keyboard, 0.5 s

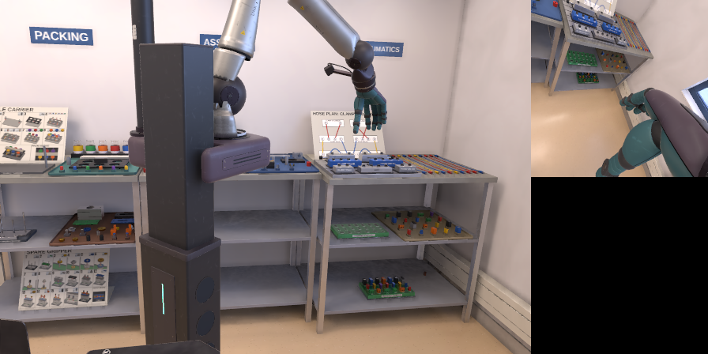R 304 157 1224, 0 100 0, 58 0 81, 96, tips 15 -12 123, 21 106 124, 4 106 125, -13 107 122, -28 104 102. Base. Camera 472, 1 25 97, 100 -3 0

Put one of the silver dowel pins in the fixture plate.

> d1 B 90 9 7.5
